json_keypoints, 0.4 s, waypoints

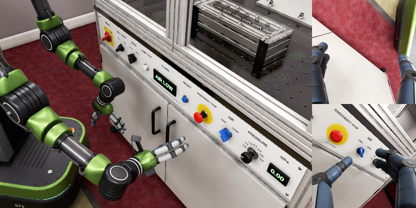R 757 -310 763, 80 59 15, 34 -64 69, 43, tips 0 -31 146, 12 29 147, -12 29 147. L 421 -2 470, 11 -5 -99, -98 18 -11, 126, tips 0 75 145, 12 -74 147, -12 -74 147. Camera 784 -950 1492, -11 74 -67, 99 15 0
{"right": {"points": [661.3, -380.1, 745.6, 746.0, -289.6, 741.5, 767.5, -329.8, 785.2], "thumb": [0.0, -30.8, 145.5], "index": [11.5, 29.4, 146.8], "middle": [-11.5, 29.4, 146.8]}, "left": {"points": [407.9, 4.3, 588.8, 349.3, 11.2, 461.4, 491.9, -15.5, 478.0], "thumb": [0.0, 75.2, 145.4], "index": [11.5, -74.1, 146.5], "middle": [-11.5, -74.1, 146.5]}}

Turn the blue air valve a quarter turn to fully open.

{"right": {"points": [661.1, -380.1, 737.7, 745.9, -289.6, 733.8, 767.4, -329.8, 777.4], "thumb": [0.0, -31.0, 145.6], "index": [11.5, 29.3, 146.8], "middle": [-11.5, 29.3, 146.8]}, "left": {"points": [408.3, 3.7, 580.6, 349.6, 10.7, 453.2, 492.3, -16.1, 469.7]}}
